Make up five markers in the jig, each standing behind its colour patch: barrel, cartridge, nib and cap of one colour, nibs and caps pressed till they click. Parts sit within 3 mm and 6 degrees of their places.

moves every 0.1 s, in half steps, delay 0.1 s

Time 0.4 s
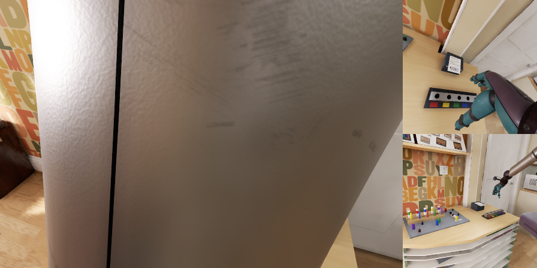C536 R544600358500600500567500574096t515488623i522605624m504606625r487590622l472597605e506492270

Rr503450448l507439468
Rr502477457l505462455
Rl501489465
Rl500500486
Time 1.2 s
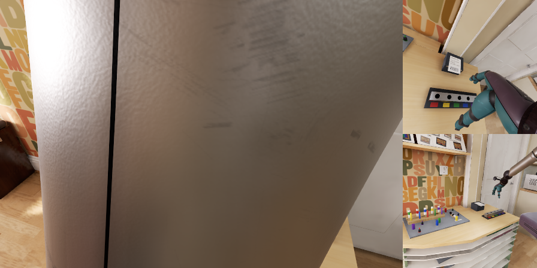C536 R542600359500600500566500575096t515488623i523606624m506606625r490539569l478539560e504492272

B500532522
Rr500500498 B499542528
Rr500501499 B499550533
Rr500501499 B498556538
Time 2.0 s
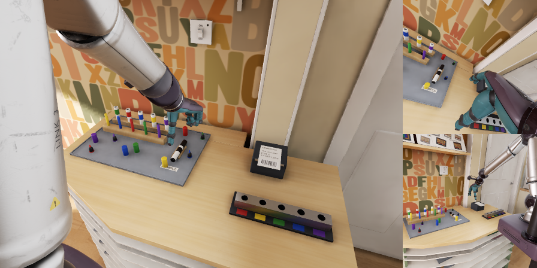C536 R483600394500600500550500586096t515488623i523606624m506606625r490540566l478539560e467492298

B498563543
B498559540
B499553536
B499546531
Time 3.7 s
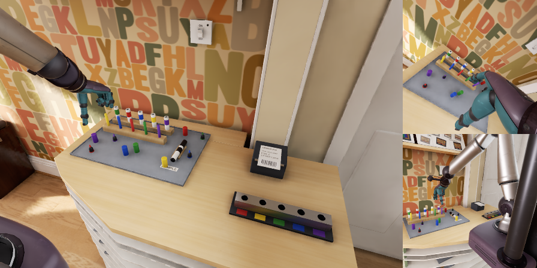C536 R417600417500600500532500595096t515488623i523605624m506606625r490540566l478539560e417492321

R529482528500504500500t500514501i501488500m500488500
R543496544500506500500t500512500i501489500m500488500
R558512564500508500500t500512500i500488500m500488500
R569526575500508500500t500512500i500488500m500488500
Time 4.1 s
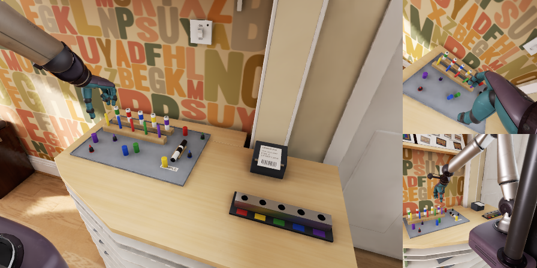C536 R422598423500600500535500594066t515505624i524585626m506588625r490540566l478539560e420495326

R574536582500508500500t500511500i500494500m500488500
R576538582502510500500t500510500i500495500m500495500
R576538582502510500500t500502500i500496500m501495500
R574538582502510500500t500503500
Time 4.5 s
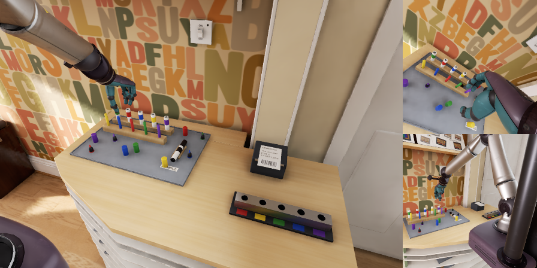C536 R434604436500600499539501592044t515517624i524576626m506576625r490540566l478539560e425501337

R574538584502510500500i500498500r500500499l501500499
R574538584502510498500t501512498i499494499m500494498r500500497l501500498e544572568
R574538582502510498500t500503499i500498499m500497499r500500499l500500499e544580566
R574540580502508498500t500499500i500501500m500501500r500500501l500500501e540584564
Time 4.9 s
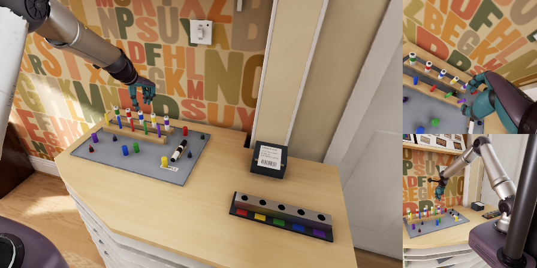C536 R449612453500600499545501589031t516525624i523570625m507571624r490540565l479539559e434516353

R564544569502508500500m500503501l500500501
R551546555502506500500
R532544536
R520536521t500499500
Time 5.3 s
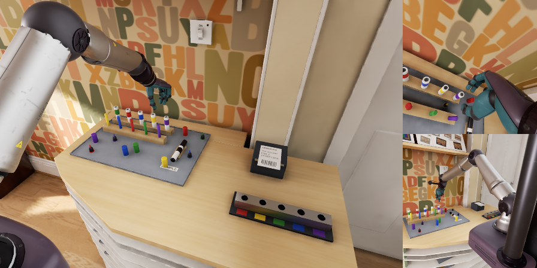C536 R460620465500600499549501587037t515521624i524573625m507573625r490540566l479539560e440529362

R509526509502502498500
R504516501
R500508498
hold
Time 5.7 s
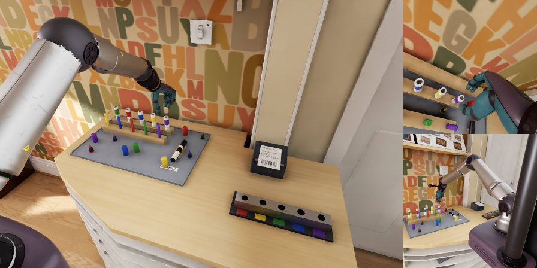C536 R462625467500600500550500587037t515521624i524573625m507573625r490540566l479539560e439532364

hold
R500498498
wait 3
R501496496
hold
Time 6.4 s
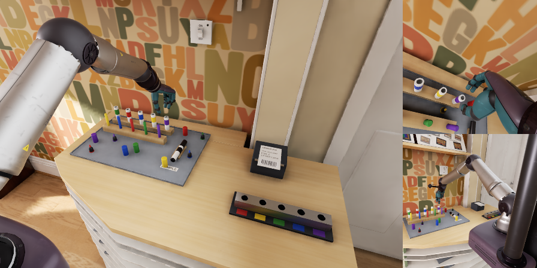C536 R462625467500600500550500587037t515521624i524573625m507573625r490540566l479539560e439532364

hold
R502498496
hold
hold
hold
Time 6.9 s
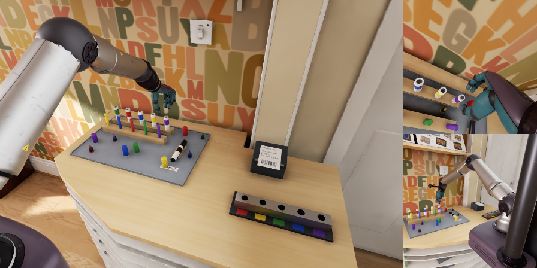C536 R462625467500600500550500586037t515521624i524573625m507573625r490540566l479539560e439532363

R502510500
R504522502
R505542507
R507554509
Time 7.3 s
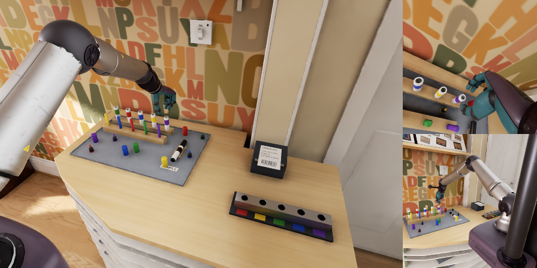C536 R462627468500600500550500587037t515521624i524573625m507573625r490540566l479539560e439533364

R505556505
R504544502
R500528498
R500518498
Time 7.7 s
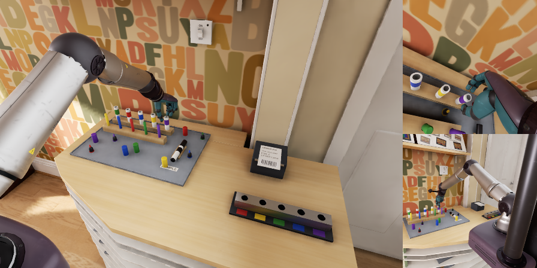C536 R463637469500600500550500587037t515521624i524573625m507573625r490540566l479539560e439540368

R498508498
R500502498
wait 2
Rt500504500i500495500m500495500
hold
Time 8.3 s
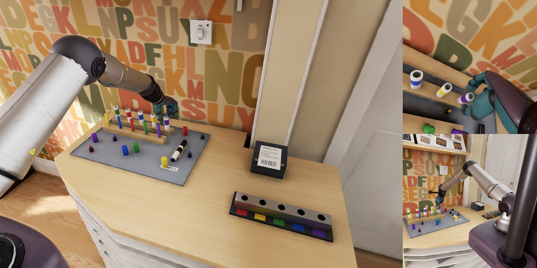C536 R463638469500600500550500587037t515521624i524573625m507573625r490540566l479539560e439541368

Rt500504500i500495500m500495500
Rt500504500i500495500m500495500
Ri500495500m500495500
Rt500503500i500495500m500495500
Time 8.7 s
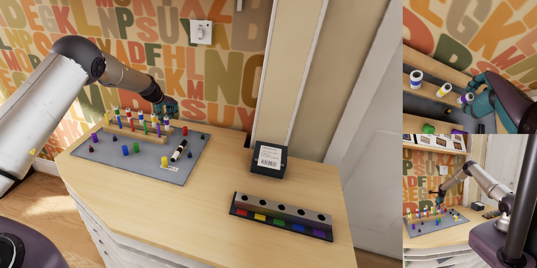C536 R463638469500600500550500586025t515526624i524566625m507566625r490540566l479539560e439541368

Rt500504500i500495500m500495500
Ri500495500m500495500
Rt500504500i500495500m500495500
Rt500501500i500495500m500499500
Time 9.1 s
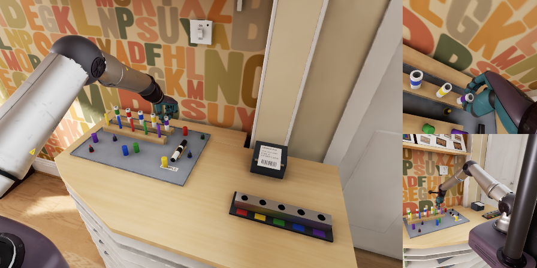C536 R463638469500600500550500586016t515529624i524559625m507561625r490540566l479539560e439541368

Rt500499500i500495500
R500490498i500494500
R500478498t500506499i499498499m499496499r500500499
R500458498t501514496i499496497m499493497r500500497l500500498
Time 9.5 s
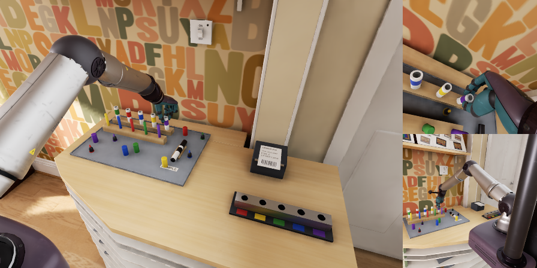C536 R463638469500600500550500587014t515528625i524555626m507560625r490540566l479539560e439540368

R503442494t501516496i499496497m499492497l501500497
R519432480500504502500i499495498r500500497
R539430463500508500500m500492496r500500497l501501497
R566446440500512500500m500491496r500500497e530450457
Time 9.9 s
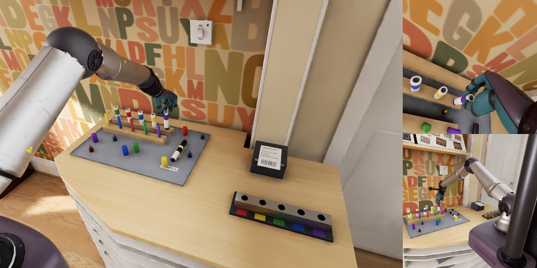C536 R464629468500600500551500586009t516532624i524553624m506560626r490540563l479539557e440535365

R582468424500516500500t500513496r500500497l500500498
R596486413500520502500t500514496r500500497l500500498
R598492410500520500500m500490496l500500498
R601494408498520500500i499495498r500501497l500501498
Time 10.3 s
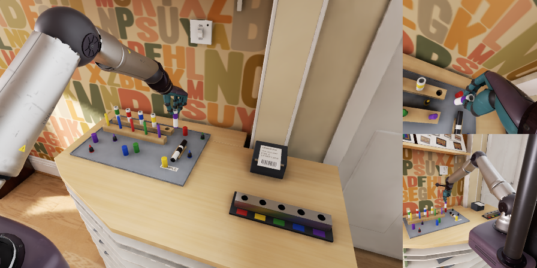C536 R477622456500600501558500581009t516532624i523553624m506559625r490540560l479540554e444526357

R598494410498520500500t500515495l500501498
R598494410500520500500m499489495
R598494410500520500500t500516495r500501499l500501499
R598494410500520500500
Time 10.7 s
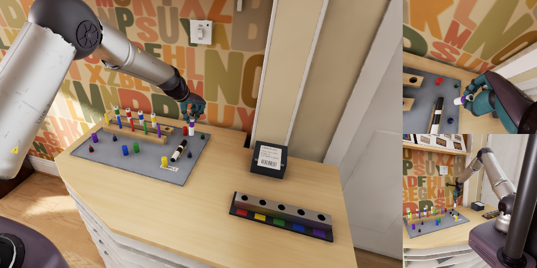C536 R497621438500600500569500572009t516532624i524553624m506560626r490541557l478541552e450519348

R598494410500520500500e538488458
R596494409498520500500t500516494m500488494r499502499e540490459
R598494410498520500500t500517494
R596494411500520500500
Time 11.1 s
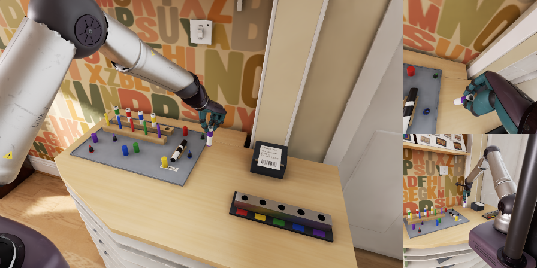C536 R514621422500600500578500563008t516532624i524553624m507560626r490542556l478542551e456517340

R598494410500520500500
R598494410500520500500
R598492410500520500500
R596494409500520498500
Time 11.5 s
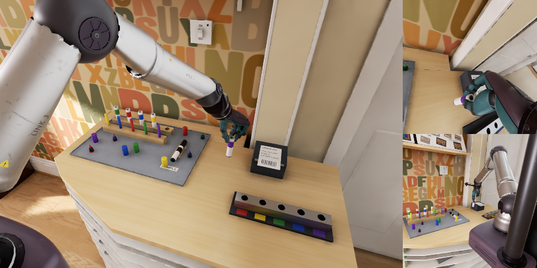C536 R532620405500600500585500553009t516532624i524553624m507560626r490543556l478542551e463517333

R596494409500520498500
R596494411500520498500
R596494411500520500500e546520457
R596494411500520500500e546524455
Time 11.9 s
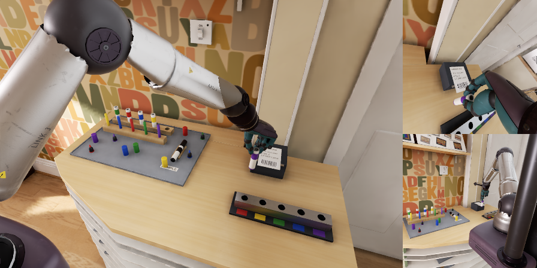C536 R547619391500600500590500543009t516532624i524553624m507560626r490543556l478542551e468518328

R598494410500520500500
R596494409500520500500t499517494m498487493
R596494409500520498500
R596494411500520498500
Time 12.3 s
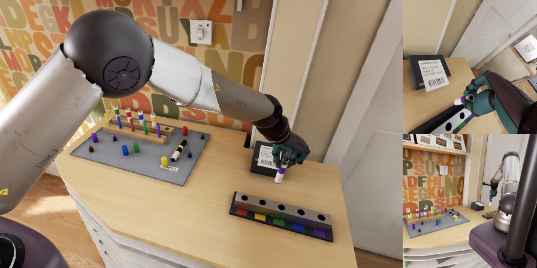C536 R567618373500600500595500530008t515532624i524553624m506559625r490543556l478542551e478524318

R594494413500520498500
R585496420500518500500
R571502431500516500500
R551510450500512500500
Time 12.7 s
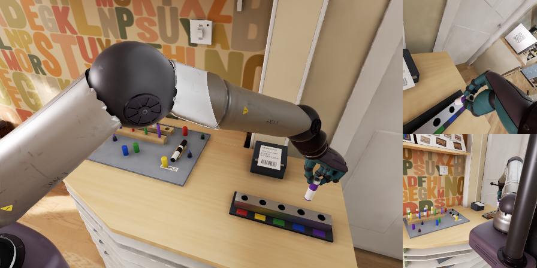C536 R583618358500600500598500519008t515533624i523552624m505559625r490543556l478542551e484532313

R533516466498508498500
R516516482
R505514491t499517494i499497499
R500506498
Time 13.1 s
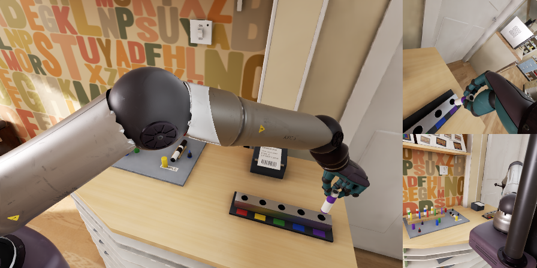C536 R589621352500600499599500514008t515533624i523552624m505559625r490543556l478542551e487536312

hold
hold
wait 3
R496498499
R494498499
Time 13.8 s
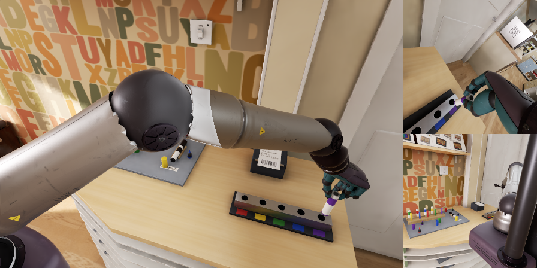C536 R589622352501600499599500514008t515533624i523553624m505559625r490543556l478542551e487536313

hold
hold
hold
R499510506t498517494m500486493
R499522510498500498500
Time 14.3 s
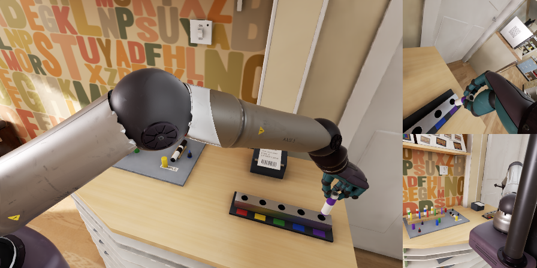C536 R589622352501600499599500514008t515533624i523553624m505559625r490543556l478542551e487536313

R498526512
R499516508498500498500
R499506504
hold
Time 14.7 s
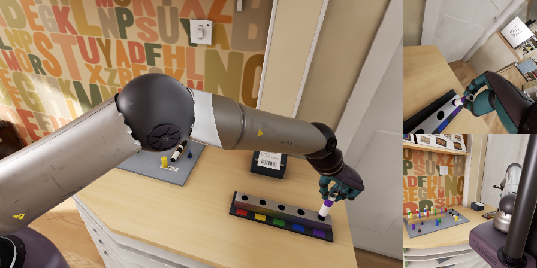C536 R589626354501600498599499514008t515533624i523553624m505559625r490543556l478542551e487539315

hold
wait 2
R498500498
R500502498
R500506498
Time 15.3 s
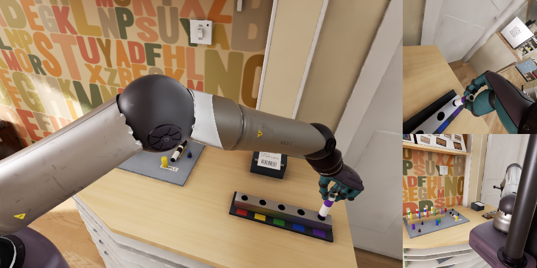C536 R589626354502600498599499514008t515533624i523553624m505559625r490543556l478542551e487539315

R498510498
R498510498
R496510499
R498510500
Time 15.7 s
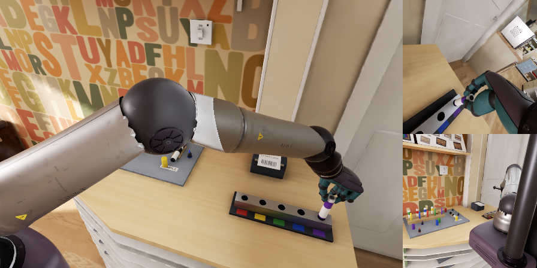C536 R590628354502600498599499514008t515533624i523553624m505559625r490543556l478542551e488540315

R498512500
R498512498
R496512498
R496512499
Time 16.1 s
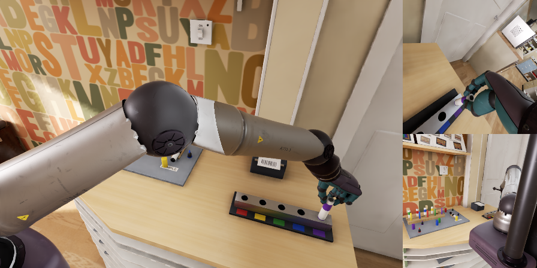C536 R590631354502600498599499514008t515533624i523553624m505559625r490543556l478542551e488542316

R498512500
R498510500
R498510500t497517494i499498499m500485492
R498510500
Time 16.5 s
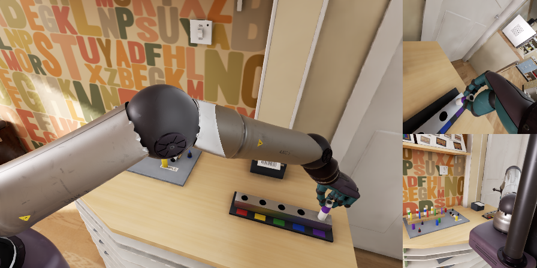C536 R590633354501600498599499514008t515533624i523553624m505559625r490543556l478542551e489543316

R498512500
R498510498
R496510498t498514495m500487493
R496510498t498511497i500499500m501489495
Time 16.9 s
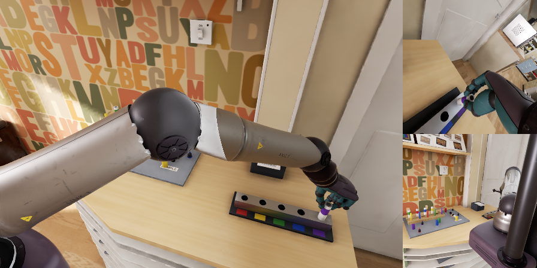C536 R590636354502600498599499514008t513533624i523553624m505560625r490543556l478542551e489544317

R496512499e504510497
Rt499512496m500489495
hold
R498500498t501515495m499488494
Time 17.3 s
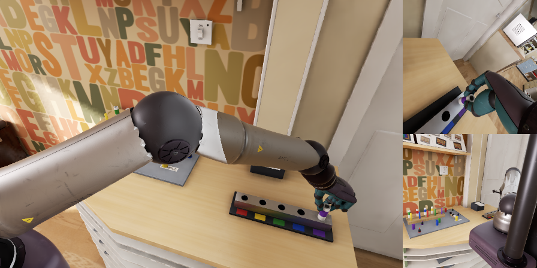C536 R590638354502600498599499514009t512531624i523552624m507560625r490543556l478542551e490545316

Rt501517495m499487494
Rt502519494i500498499m499486493
Rt501514496m499489495
R498498498t500504499i500499500m500496499
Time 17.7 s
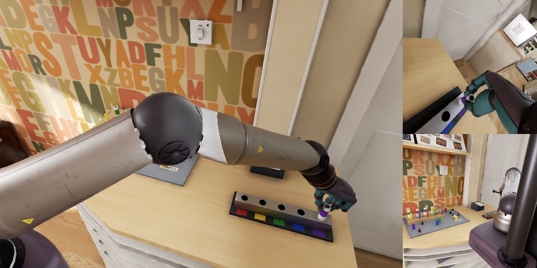C536 R590638354502600498599499514009t513532624i523552624m507560625r490543556l478542551e490545316

R498492500t499499500i500501500m500501500
R498476500t500496500i500504500m500503500
R494456501t500495500i500506500m500505500
R478440513500496500500t501487500i500519501m500513500r500498504l501498502
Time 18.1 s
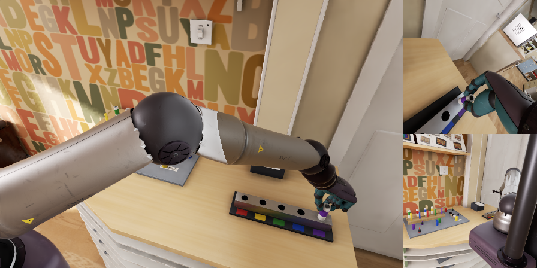C536 R590637354501600498599499514013t512530624i523553624m507562626r490543556l478542551e490545316

R456438531500492500500t502491500i500517501m499511500r500499504l500499503
R427452553500486500500t502495500m499507499r500498507l501498506
R406472571500482500500i500505500m499501500
R393488579500480500500r500500504l500500503
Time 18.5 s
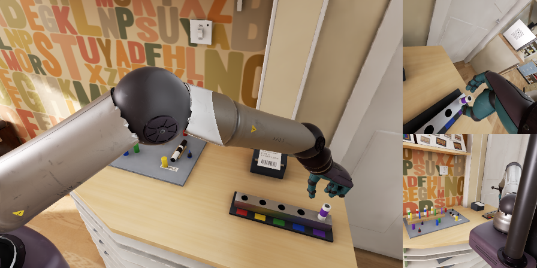C536 R581626361502600498598499520038t514520624i523572625m506574625r490541562l478540556e483532318

R391496581500478502500r500500502l500500502
R391498581500478502500r500500502
R391498581500478502500e456462531
R391498583500478500500r500500501l501500501e455466533
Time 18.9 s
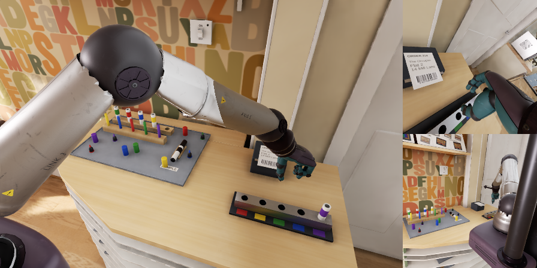C536 R563626376502600498595499533038t515520624i523573625m506573625r490541565l478539559e474524325

R389498583500478500500e453470534
R389498583502478502500e453476538
R391498581502478502500e451480538
R391498581500478502500e453482538
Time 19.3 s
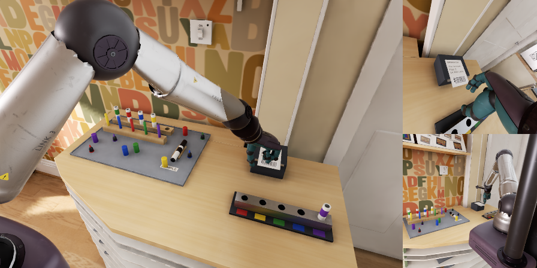C536 R543626392502600499589499545038t515520624i523573625m506573626r490541566l479539559e465519332

R391498581500478500500e453486538
R391498581500478500500
R391500581500478500500
R393498581500478500500
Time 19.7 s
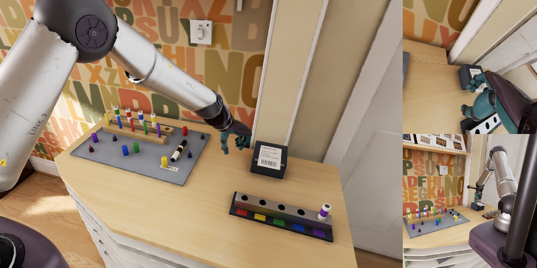C536 R524626407502600499582499557038t515520624i523573625m506573626r490541566l479539559e456516339

R391498581500478502500
R391498581502480502500
R391498583502480502500
R393500583502478500500
